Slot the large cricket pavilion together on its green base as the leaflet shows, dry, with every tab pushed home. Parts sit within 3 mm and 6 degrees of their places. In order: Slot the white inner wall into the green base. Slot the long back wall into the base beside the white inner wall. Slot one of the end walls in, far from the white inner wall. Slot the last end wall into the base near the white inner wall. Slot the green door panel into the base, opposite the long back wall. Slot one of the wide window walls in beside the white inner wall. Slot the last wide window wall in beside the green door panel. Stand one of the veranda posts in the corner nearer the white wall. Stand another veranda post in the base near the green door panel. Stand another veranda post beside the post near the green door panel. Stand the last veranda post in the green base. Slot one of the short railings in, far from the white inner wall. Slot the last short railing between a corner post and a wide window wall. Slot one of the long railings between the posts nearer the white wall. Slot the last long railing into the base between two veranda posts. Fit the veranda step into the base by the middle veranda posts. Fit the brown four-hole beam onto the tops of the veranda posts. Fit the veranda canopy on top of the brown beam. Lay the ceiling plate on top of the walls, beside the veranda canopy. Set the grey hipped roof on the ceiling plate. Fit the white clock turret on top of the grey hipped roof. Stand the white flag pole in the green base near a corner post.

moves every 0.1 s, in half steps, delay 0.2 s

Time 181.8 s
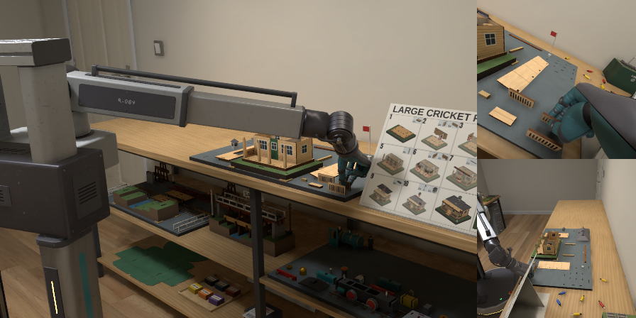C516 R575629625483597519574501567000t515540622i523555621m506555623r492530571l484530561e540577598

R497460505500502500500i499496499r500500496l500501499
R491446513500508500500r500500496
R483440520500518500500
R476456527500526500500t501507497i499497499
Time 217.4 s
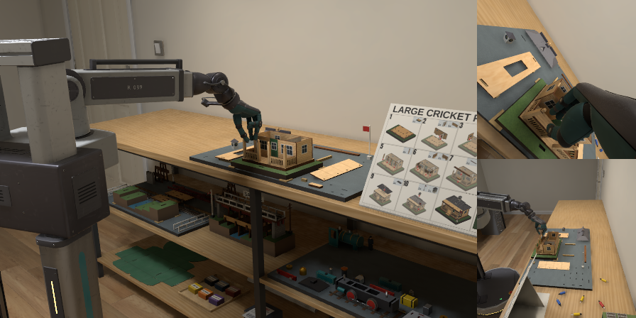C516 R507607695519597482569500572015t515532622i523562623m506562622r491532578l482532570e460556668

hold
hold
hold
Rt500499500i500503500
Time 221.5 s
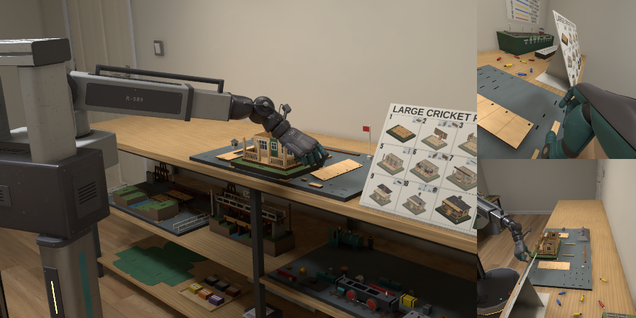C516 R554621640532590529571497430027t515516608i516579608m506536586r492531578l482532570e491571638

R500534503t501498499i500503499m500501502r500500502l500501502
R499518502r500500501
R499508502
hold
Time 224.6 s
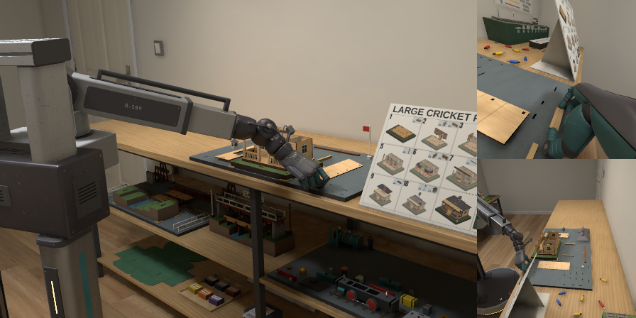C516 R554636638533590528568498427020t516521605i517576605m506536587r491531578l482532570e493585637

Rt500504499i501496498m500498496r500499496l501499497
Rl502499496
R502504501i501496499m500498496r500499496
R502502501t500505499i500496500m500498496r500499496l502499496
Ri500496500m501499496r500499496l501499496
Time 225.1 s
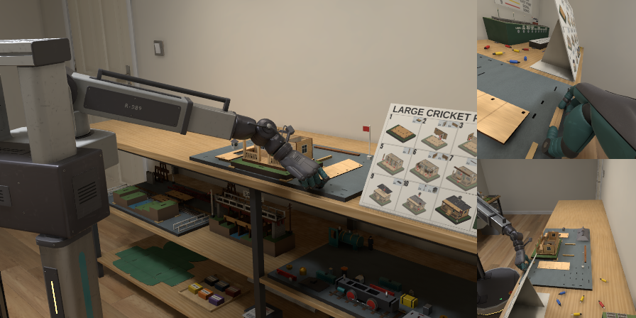C516 R554636638533590528568498427017t517522605i517574604m506535584r491531576l482532568e493585637

Rm501499496r500499496l501499496
R500504503t500506498m500499496r500499496l501500496
Rm500499496r500499496
Rm500499496r500499496l501500497
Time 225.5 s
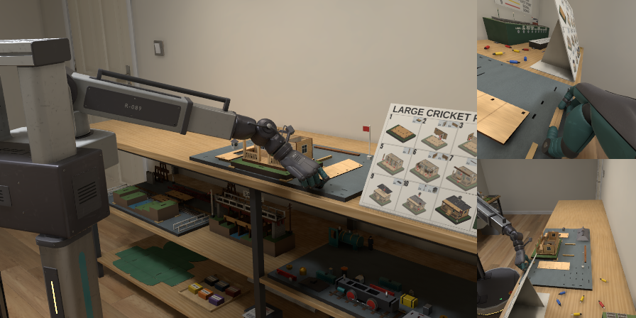C516 R554636638533590528568498427016t517522605i518573604m507533579r492529572l483530562e493585637

Rm500499496r500499496l500500498
hold
R500500503500500500500t500505499m500500497r500500497l500501499
R502496501m500501498
R502492501t500504499m500501499r500501498l501501501
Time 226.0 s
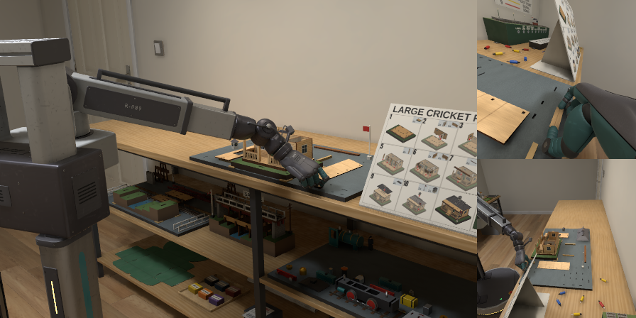C516 R554636638533590528568498427015t517522605i518573604m507531573r492528567l483530558e493585637

R502484501t500503499i500497500m500501502l501500502
R500472503i500498500m500501503r500501500l500500503
R500450503t500502499m500501504r500501502l500500504
R499428502i500498499m500501504r499501502l500500505
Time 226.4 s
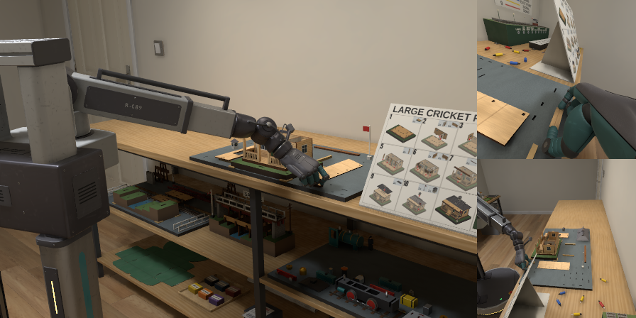C516 R554634638533590528568498427016t517522605i517573605m507532571r492529565l483531557e493583637

R500408503m500500504r499500502
R500398503t500503499i500497499
R499392504
R499396504
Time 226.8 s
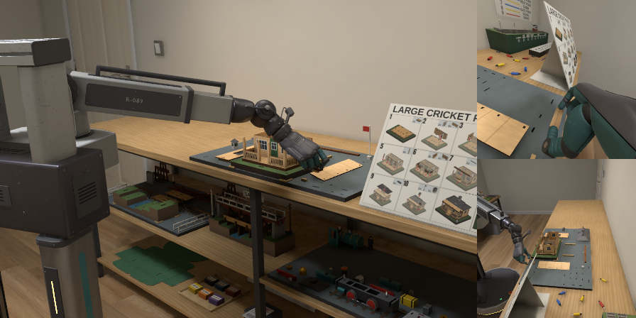C516 R554619638533590528568498427016t517522605i517573605m507533576r492530569l483531561e492571637

R500394503
R498394506i501496498
R491398516t500504499i501495498m500500499r500500498
R479408529l501500500
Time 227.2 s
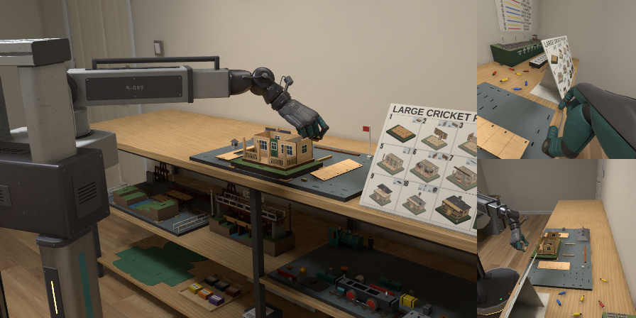C516 R554595638533590528568498427016t517522605i517573605m507533578r491529570l483531562e492551637

R457440550m500500498
R437472568498500499500r500500497
R426490580
R425500582497498500500
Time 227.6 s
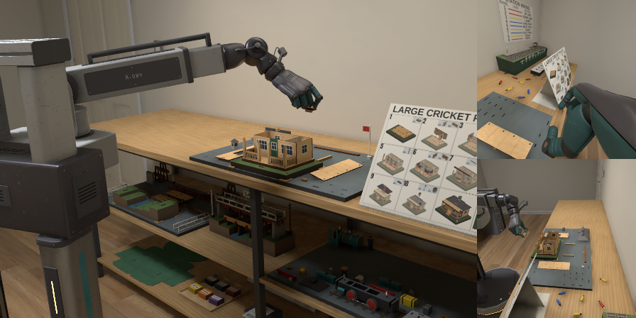C516 R549576644533590528568498427016t517522605i517573605m507533577r492529569l483531561e487535642

R428504581
R428504581499500502500
R425506582
R429514580
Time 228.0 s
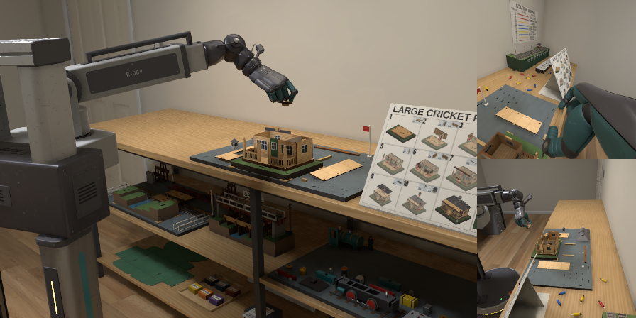C516 R533574661534590527568496427016t517522605i517573605m507533576r492529569l483531561e472535655

R440540568501500498500
R454570551502500497500
R475592529503498495500
R493604510505498493500
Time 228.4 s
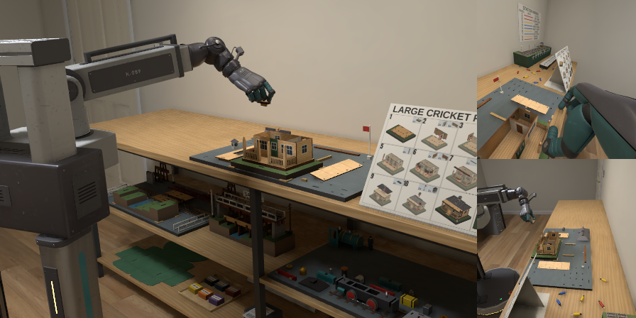C516 R518578677535590526568495426016t517522605i517573605m507533576r492529569l483531561e459538668

R500608500506500495500
R498606499506500495500
R498604499505500493500
R498596499505500493500
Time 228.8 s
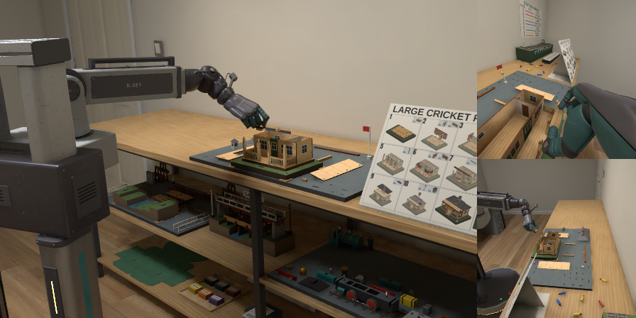C516 R515600681539587529568494427016t517522605i517573605m507533576r492529569l483531561e454557669

R498582499505500496500
R500564500504500498500
R500542500501500498500
R500524500
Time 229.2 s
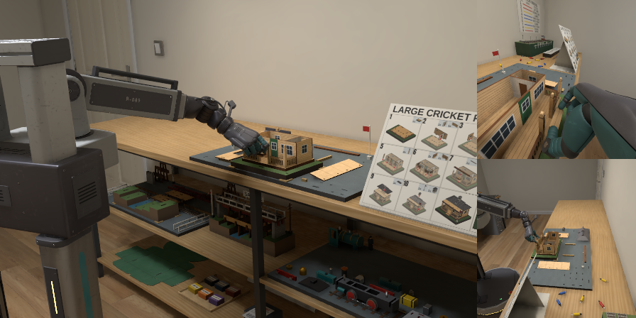C516 R514621680543584533568494426016t517522605i517573605m507533576r492529569l483531561e452575668

R500510500500500500500t500503500i501496499r500500499
Ri500497499m500500501l501500502
Rt500503499m500500502r500501500
Ri500497499
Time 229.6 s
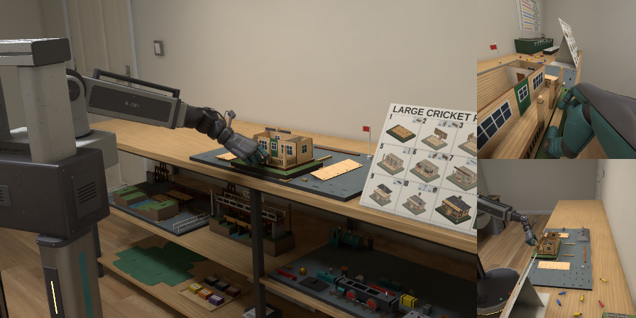C516 R514628680544583534567494426016t517522605i517573605m507533576r492529569l483531561e452581667

R500500503l500501502
R502502504
R503504507
R504506505
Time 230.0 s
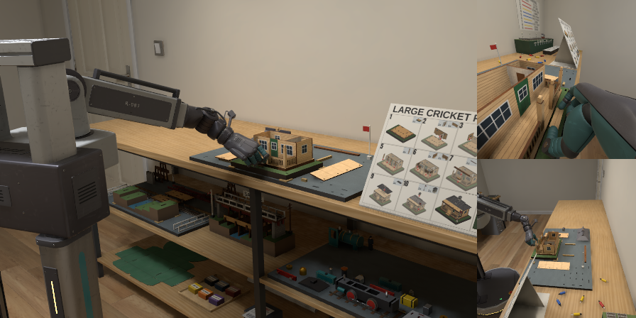C516 R514628680544583534568494426016t517522605i517573605m507533577r492530570l483531562e452581668

R502506504496500502500
R502506504490500510500
R504506505487500515500
R503508502490500510500
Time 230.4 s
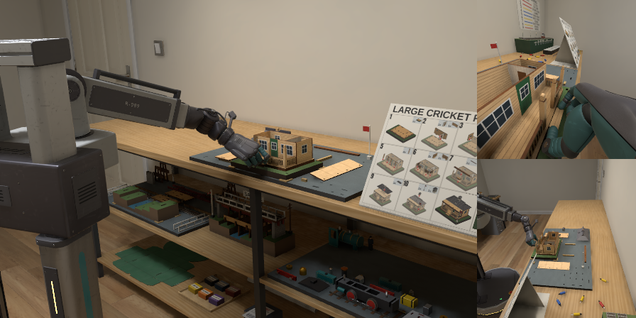C516 R514629681544584533568494427016t517522605i517573605m507533578r492530570l482531563e453582669

R502508501
R502508501
R502508501
R502500501
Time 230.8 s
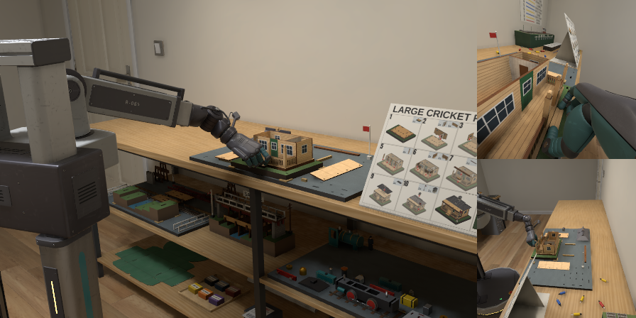C516 R515630681537589527568494427016t517522605i517573605m507533578r492530570l482531563e456581671

hold
hold
hold
hold
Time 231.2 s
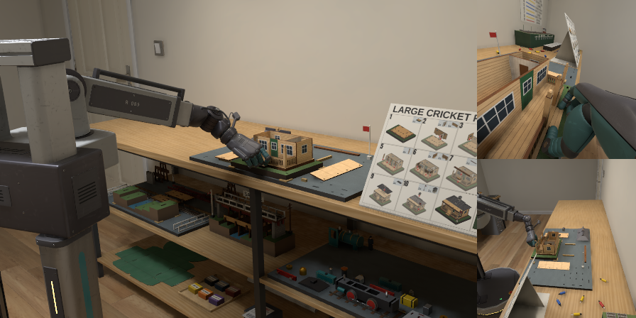C516 R515631681537589527568494427016t517522605i517573605m507533578r492530570l482531563e456581671

hold
Rt500502499r500499500
Rt500501500i500499500r500499500
Rt500499500i500501500r500500499l500500499
Rr500501499l500500499
Ri500502500l501500500
Rt500499501l500500501
Rt499497502i499503500
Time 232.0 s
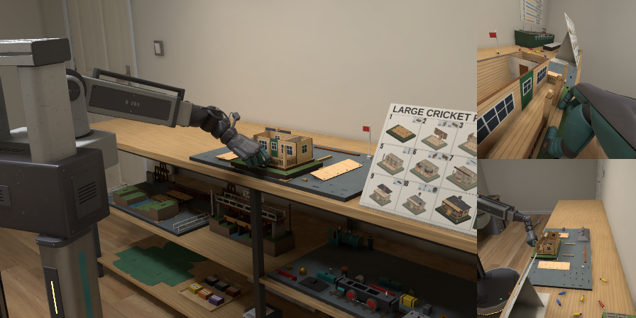C516 R515630681537589527568494427017t517521605i517574605m507533578r492530570l482531562e456581671

Rt499495502i499504500m500501502r500500502l500500502
Rm500502506r499500505l500500504
Ri500502501m500502507r499500505l500501505
R499500502m500502506r499500505l500501506
R500492503r500501503
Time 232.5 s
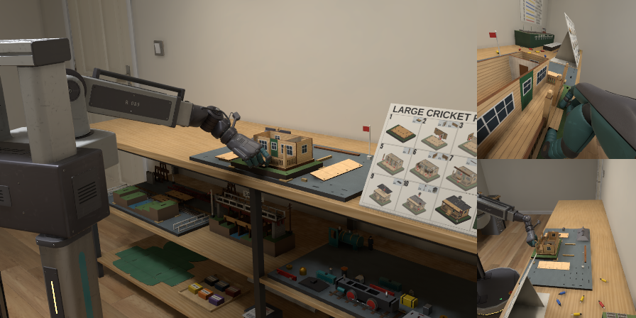C516 R515630681537589527568494427024t516517607i516578605m507534580r492531572l482531564e456581671

R500480503
R500460503m499501501r500500501
R500442503
R502430501m500500501
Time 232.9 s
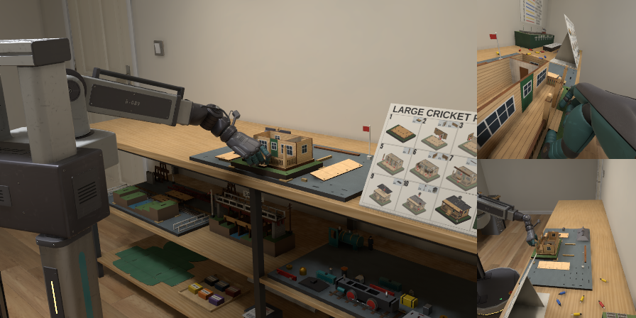C516 R515628681537589527568494427026t516516607i516579606m507536586r491531578l482532570e456579671

R502428501
R500438503
R500450503
R502466501
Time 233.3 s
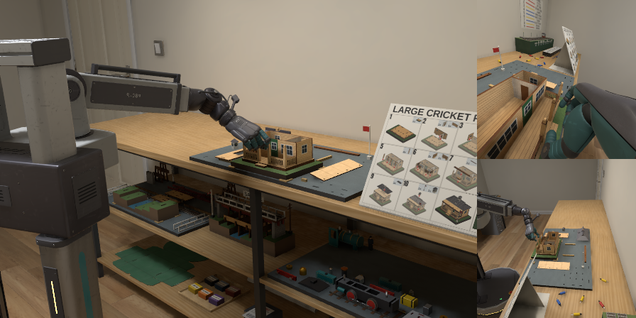C516 R515614681537589527568494427026t516516607i516579606m506536587r491531578l482532570e455567671

R502480501
hold
R500498503
hold
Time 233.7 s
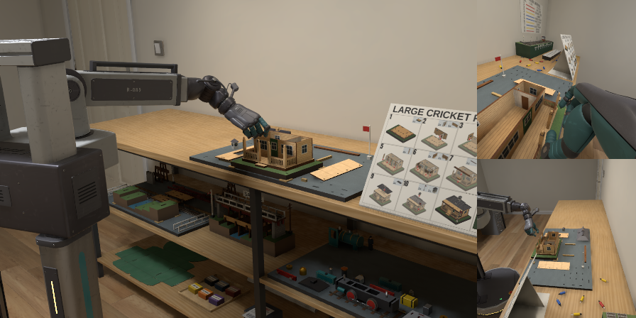C516 R515605681537589527568494427026t516516607i516579606m506536587r491531578l482532570e455561671

hold
hold
B506500500
B517501500
B529502500
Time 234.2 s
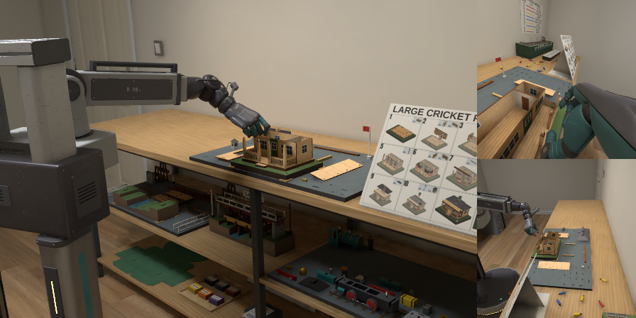C516 R515605681537589527568494427026t516516607i516579606m506536587r491531578l482532570e455560671

B540503500
B549504500
B555504501
B559504501
